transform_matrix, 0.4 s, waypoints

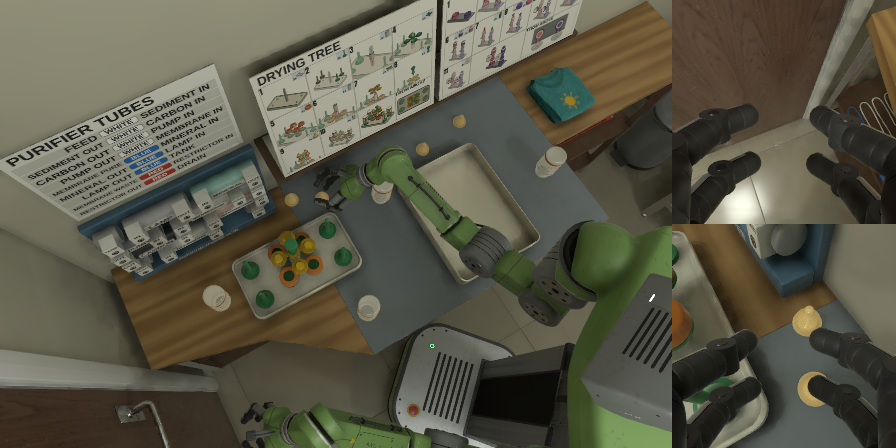R 652 -314 123, 67 26 -69, 36 -93 -1, 33, tips 18 -24 147, 18 25 147, -18 24 147, -18 -24 146. L 587 309 183, 58 29 -77, 44 -90 0, 32, tips 18 24 147, 18 -24 147, -18 -24 146, -18 24 146. Base. Camera 430 169 1397, 12 -31 -95, -94 -34 -1
right matrix: 0.651 0.359 0.669 0.652 0.244 -0.933 0.264 -0.314 0.719 -0.009 -0.695 0.123; gripper: 0.033; thumb: 0.018 -0.024 0.147; index: 0.018 0.025 0.147; middle: -0.018 0.024 0.147; ring: -0.018 -0.024 0.146
left matrix: 0.688 0.441 0.577 0.587 0.336 -0.898 0.286 0.309 0.644 -0.003 -0.765 0.183; gripper: 0.032; thumb: 0.018 0.024 0.147; index: 0.018 -0.024 0.147; middle: -0.018 -0.024 0.146; ring: -0.018 0.024 0.146
base: 0.000 0.000 0.000

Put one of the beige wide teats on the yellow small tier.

right matrix: 0.558 0.368 0.744 0.741 0.223 -0.930 0.293 -0.311 0.799 0.003 -0.601 0.083; middle: -0.018 0.025 0.146
left matrix: 0.688 0.441 0.577 0.587 0.336 -0.898 0.285 0.309 0.643 -0.002 -0.766 0.183; gripper: 0.033; index: 0.018 -0.025 0.147
